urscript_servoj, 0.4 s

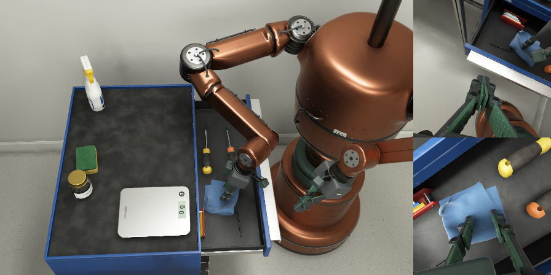R joints 87 49 -83 118 77 -91 152, 565 -128 27, 12 -21 -97, -89 -46 -1, 39. L joints 145 65 -141 144 66 -29 75, 515 115 163, 36 -25 -90, -57 -82 0, 0. Torso joints 304. Camera 1183 295 1369, -45 -38 -81, -67 74 2
servoj([1.5173, 0.8474, -1.4491, 2.0633, 1.3430, -1.5822, 2.6477]) # right
rq_move(183) # right
servoj([2.5268, 1.1410, -2.4575, 2.5102, 1.1577, -0.5142, 1.3133]) # left
rq_move(255) # left
set_torso([0.304])

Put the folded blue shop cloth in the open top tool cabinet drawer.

servoj([1.5156, 0.8440, -1.4486, 2.0882, 1.3423, -1.5896, 2.6747]) # right
rq_move(184) # right
